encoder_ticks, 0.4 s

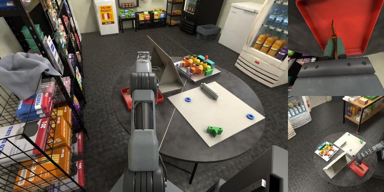R joints 54 56 51 0 73 -113, 421 -495 99, 0 0 -100, -86 51 0, 11. Torso joints 380. Base. Head -54 43. Camera -12 99 673, 43 -59 -68, -81 -58 0
2662,2685,2625,2051,2880,761,11,380,0,0,2048,1429,2537

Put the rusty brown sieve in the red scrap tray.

2676,2615,2768,2097,2724,726,0,380,0,0,2048,1430,2537
